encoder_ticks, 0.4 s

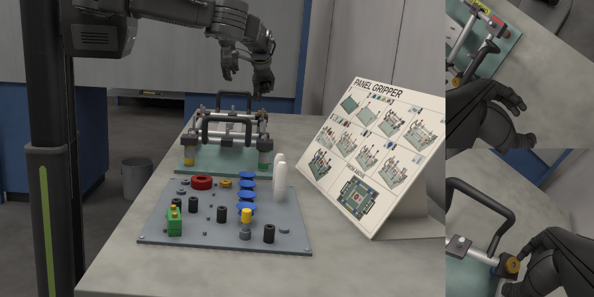R joints 82 6 -97 75 82 -52 6, 527 111 148, -7 -14 -99, 43 89 -15, 23, tips 13 14 105, 13 64 105, 5 36 63, -8 34 55, -18 33 50. L joints 117 66 -129 118 80 -70 -54, 452 348 202, 29 66 -69, 9 70 71, 32, tips 12 -17 104, 20 -61 106, 5 -62 105, -8 -34 55, -18 -33 50. Torso joints 832. Base. Camera 280 -1235 364, 10 96 -28, 100 -9 5
2985,2121,946,2897,2978,1454,2115,23,13,14,105,13,64,105,5,36,63,-8,34,55,-18,33,50,3374,2800,583,3388,2961,1247,1438,32,12,-17,104,20,-61,106,5,-62,105,-8,-34,55,-18,-33,50,832,0,0,2048

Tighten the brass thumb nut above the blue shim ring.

2923,2087,1023,2762,3118,1436,1715,24,13,14,105,13,64,105,5,36,63,-9,34,55,-18,33,51,3374,2800,583,3388,2961,1247,1438,32,12,-17,104,20,-61,106,5,-62,105,-8,-34,55,-18,-33,50,832,0,0,2048
